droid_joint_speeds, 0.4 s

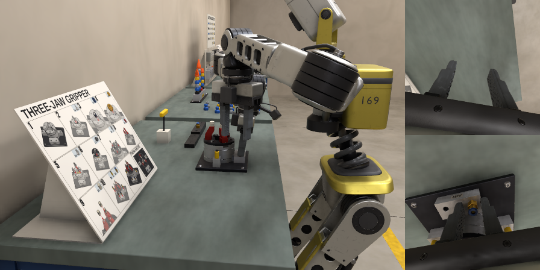R joints 93 11 -97 126 -98 86 -64, 273 9 906, 14 0 -99, 1 100 0, 26. L joints 123 76 -99 136 -68 99 -59, 280 264 1029, 0 0 -100, -86 51 0, 50. Torso joints 381. Base. Camera 242 1135 1257, 13 -96 -26, -99 -13 0

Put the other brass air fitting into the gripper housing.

[0.22, 0.26, 0.25, 0.25, 0.35, 0.11, -0.03, 0.72, -0.01, 0.00, -0.01, 0.00, -0.01, -0.01, 0.00, 0.54, 0.003, 0.000, 0.000, 0.000]
